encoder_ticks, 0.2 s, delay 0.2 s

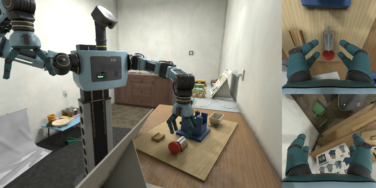R joints 25 108 5 115 -60 109 117, 330 -384 356, 0 0 -100, 0 100 0, 112, tips 19 -66 131, 19 66 131, -19 66 131, -19 -66 131. L joints 81 13 -83 53 -100 88 52, 603 107 88, 0 0 -100, 97 23 0, 51, tips 18 33 131, 19 -34 131, -19 -33 131, -19 33 131. Torso joints 679. Base. Camera 1002 -423 416, -77 59 -24, 61 79 0
2336,3282,2110,3355,1367,3294,3378,112,19,-66,131,19,66,131,-19,66,131,-19,-66,131,2968,2200,1100,2646,908,3047,2640,51,18,33,131,19,-34,131,-19,-33,131,-19,33,131,679,0,0,2048

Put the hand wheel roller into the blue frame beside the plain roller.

2336,3282,2110,3355,1367,3294,3378,112,19,-66,131,19,66,131,-19,66,131,-19,-66,131,2931,2179,1084,2601,894,3005,2615,51,18,34,131,19,-34,131,-19,-34,131,-19,33,131,679,0,0,2048
